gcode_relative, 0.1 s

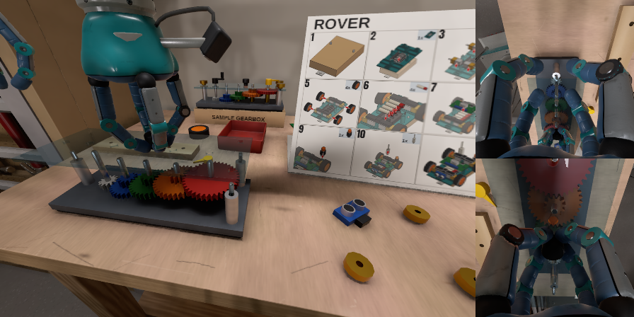R 377 80 105, 1 0 -100, -52 85 0, 11, tips 0 -12 121, 10 0 121, 0 13 121, -15 0 122. L 427 284 173, 0 0 -100, 86 50 0, 36, tips 0 25 123, 24 0 123, 0 -25 123, -25 0 123. Base. Head -5 31. Camera 167 -8 200, 85 -8 -52, -9 -100 0

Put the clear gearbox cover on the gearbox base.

T1 G91 G1 X0.9 Y0.6 Z-1.5 A0.0 B0.0 C0.0 S0.0
